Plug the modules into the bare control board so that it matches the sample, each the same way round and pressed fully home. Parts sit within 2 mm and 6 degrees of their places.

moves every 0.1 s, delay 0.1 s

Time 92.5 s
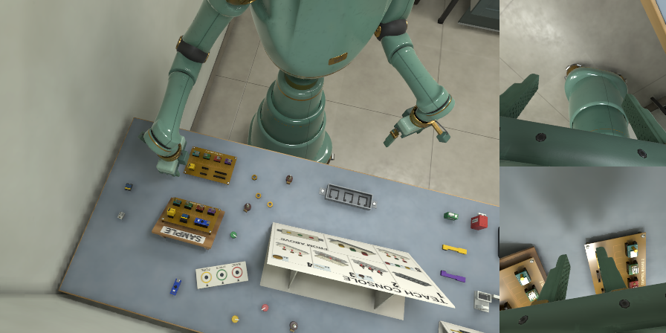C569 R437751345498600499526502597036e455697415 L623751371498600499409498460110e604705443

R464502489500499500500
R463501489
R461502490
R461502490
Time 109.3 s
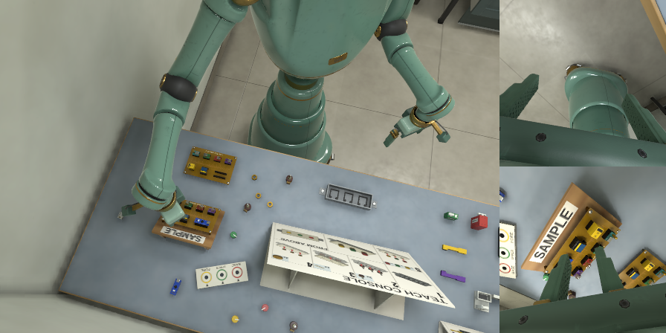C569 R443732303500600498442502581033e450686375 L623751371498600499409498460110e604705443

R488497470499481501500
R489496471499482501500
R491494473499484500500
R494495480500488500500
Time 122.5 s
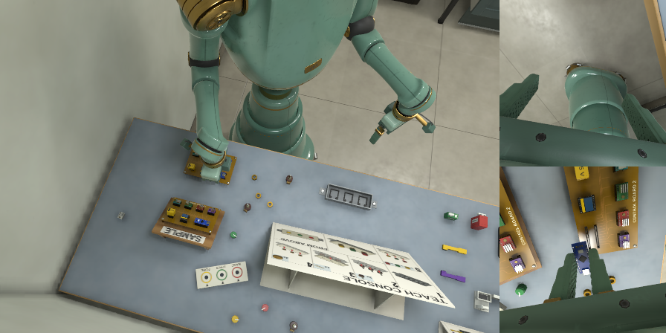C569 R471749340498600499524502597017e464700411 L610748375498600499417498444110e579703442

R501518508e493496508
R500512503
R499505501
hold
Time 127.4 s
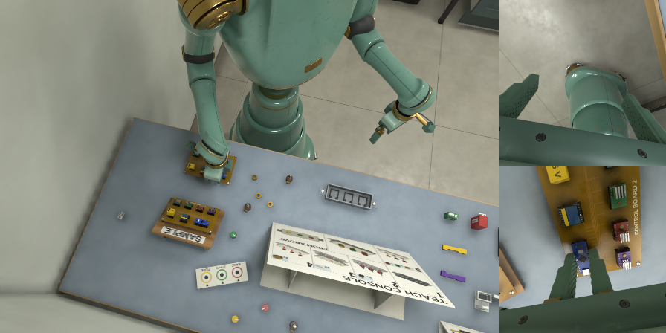C569 R471761343498600499527502596017e459698414 L610748375498600499417498444110e579703442

hold
R500504500
R500503500
R500501500
R500500500
hold
R500499499
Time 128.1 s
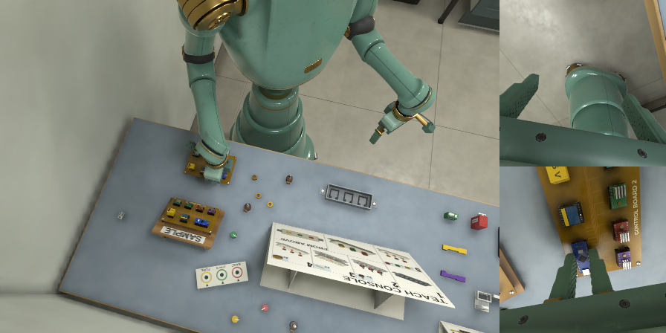C569 R471761343498600499527502596017e460698414 L610748375498600499417498444110e579703442

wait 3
R500498500
hold
hold
R500500500
hold
hold
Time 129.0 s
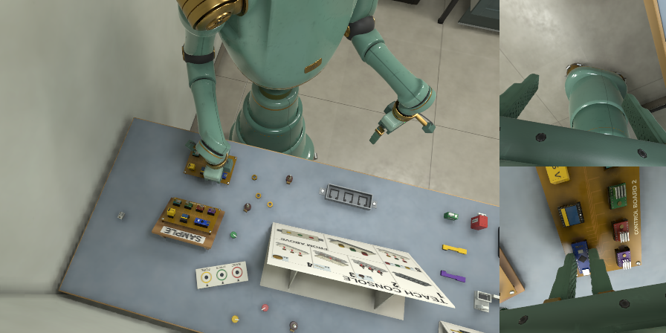C569 R471761343498600499527502596017e460698414 L610748375498600499417498444110e579703442

hold
R500500500500500500527
hold
hold
hold
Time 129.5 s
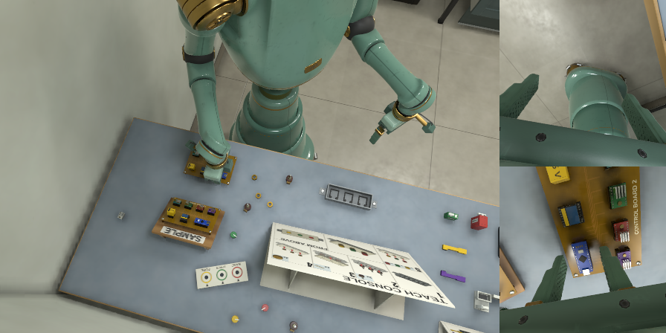C569 R471761343498600499527502596044e460698414 L610748375498600499417498444110e579703442

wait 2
R500498500 L500499500
R500494500e500496501 L500496500e500496500
R500489500e499491501 L500490500e500491500
R500485500499500500500e499485501 L500485500e500485500
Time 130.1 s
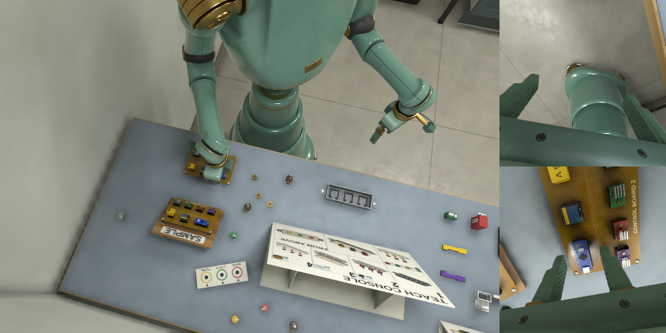C569 R471760343498600499527502596044e460698414 L610747375498600499417498444110e579702442

R500481500e500482501 L500481500e500481500
R500477500e501480500 L500477500e499479500
R500474500e501480500 L500474500e498478499
R500475500e501480500 L500475501e498479499
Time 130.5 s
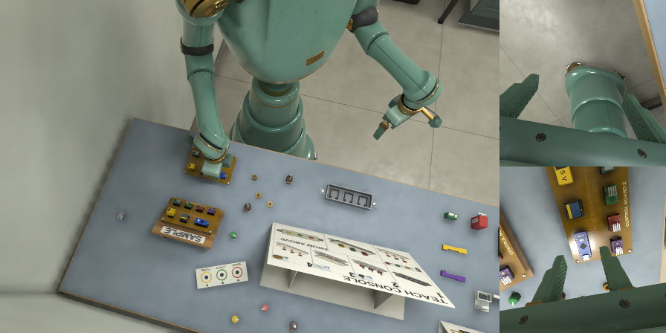C569 R471751343498600498527503596044e460691415 L610738375498600499417498444110e579694442

R499478500e501480500 L500478500e499479500
R500479500e501480499 L500479500e500479500
R500481500e500480499 L500480500e501479501
R500480500e500480499 L500480501e500479501
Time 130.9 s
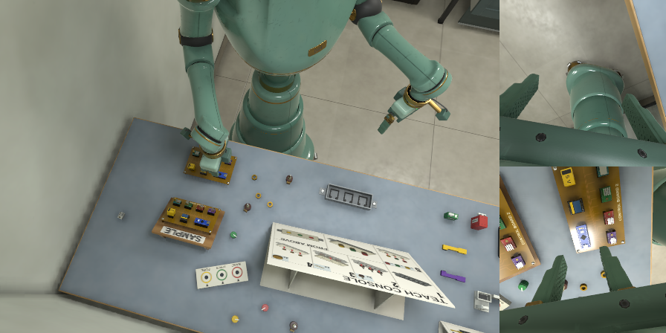C569 R471741343498600498527503596044e460682415 L610728375498600499417498444110e578685442

R500478500e500479500 L500479501e500479500
R500479500e500479500 L500479500e500479500
R500481501e499480500 L500481500e501479501
R500480500e500480500 L500480500e501479501
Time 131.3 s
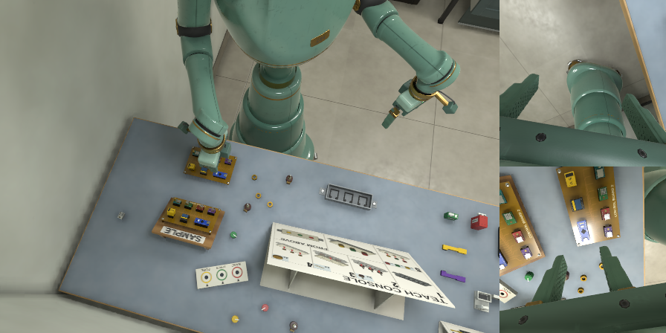C569 R471732343498600498527503596044e460673415 L610719375498600499417498444110e578676442

R500478500e500479500 L500478500e500479500
R500480500e500479500 L500480500e500479500
R499479501e500479500 L500479500e500479500
R500478500e500479500 L500479500e500479500
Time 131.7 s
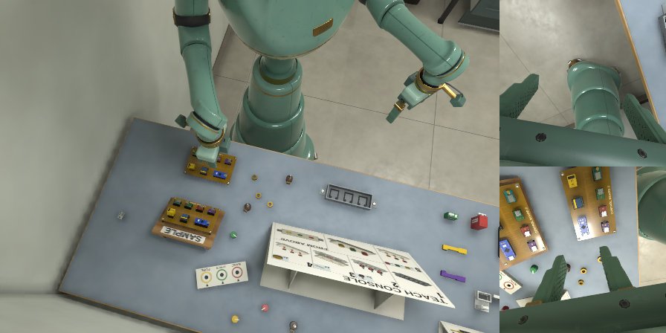C569 R471724343498600498527503596044e460664415 L610711375498600499417498444110e579667442

R500479500e500479499 L500479500e500479501
R500479500e500479499 L499479500e500479500
R500479500e500479500 L500478501e500479500
R500479500e500479500 L500479501e500479500
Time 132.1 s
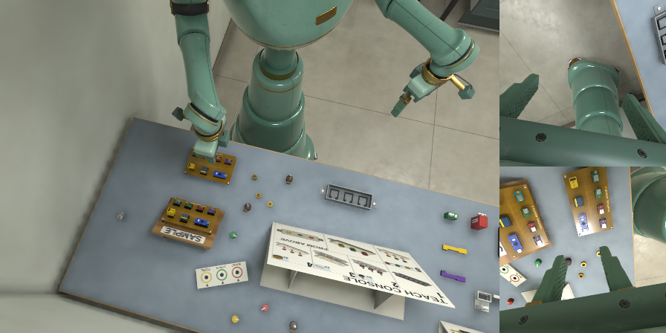C569 R471714343498600498527503596044e460655415 L610702375498600499417498444110e579658442

R500480501e499479499 L500480500e501479501
R500484501e498479499 L500484500e502479501
R500489500e498483499 L500489500e502483502
R500494500e499491499 L500494500e501491501
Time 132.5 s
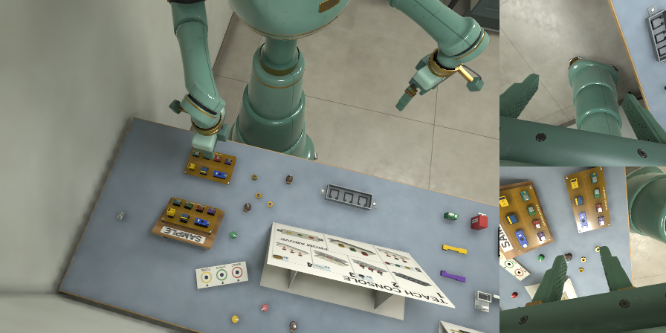C569 R471707343498600498527503596044e460646415 L610694375499600499417498444110e579649442

hold
hold
hold
hold
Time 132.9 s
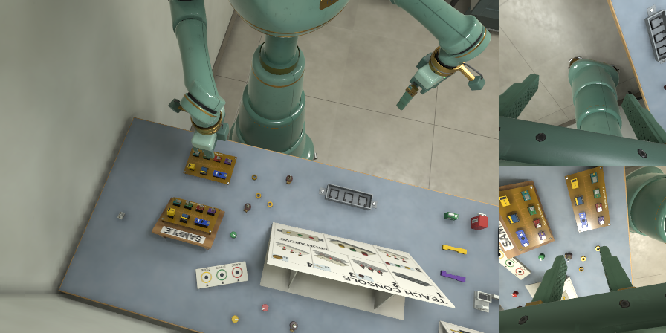C569 R471706343498600498527503596044e459644415 L610693375498600499417498444110e579647442

hold
hold
hold
hold
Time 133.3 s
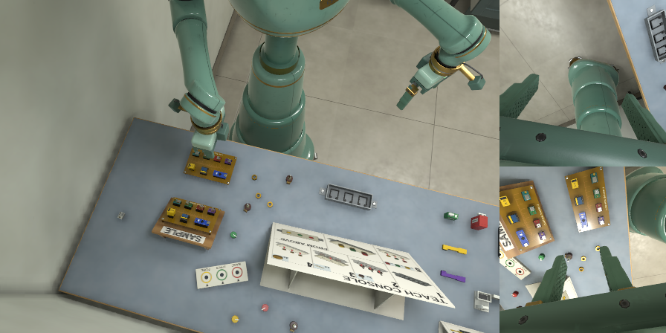C569 R471706343498600498527503596044e459644415 L610693375498600499417498444110e579647442

done
